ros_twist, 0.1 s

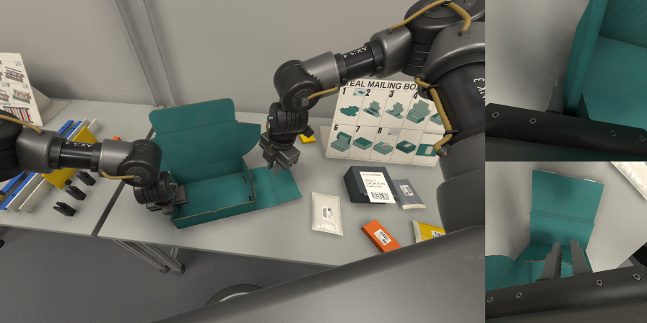R 463 -203 133, 3 4 -100, -92 -39 -4, 16. L 472 121 22, 25 -2 -97, 0 -100 3, 9. Head -14 52. Camera 122 -20 650, 60 -15 -79, -24 -97 0

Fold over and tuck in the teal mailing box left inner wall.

right_twist: {linear: {x: 0.021, y: -0.139, z: -0.044}, angular: {x: 0.22, y: -0.21, z: 1.57}}
right_gripper: {position: 0.000}
left_twist: {linear: {x: 0.000, y: 0.001, z: 0.000}, angular: {x: -0.09, y: 0.01, z: -0.02}}
left_gripper: {position: 0.004}
head: {pan: 0.00, tilt: 0.00}
